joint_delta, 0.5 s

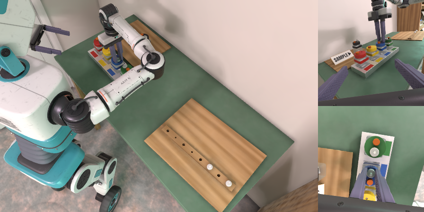R joints 92 27 -83 92 -88 98 1, 475 -101 109, 0 0 -100, -91 42 0, 21. L joints 42 82 -64 107 -10 43 -105, 444 202 118, 33 -92 -21, -94 -33 0, 128. Torso joints 339. Base. Camera -199 -640 996, 48 23 -84, 43 -90 0

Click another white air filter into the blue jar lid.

R504500503500504505501492 L500500500500500500500500 B500500500
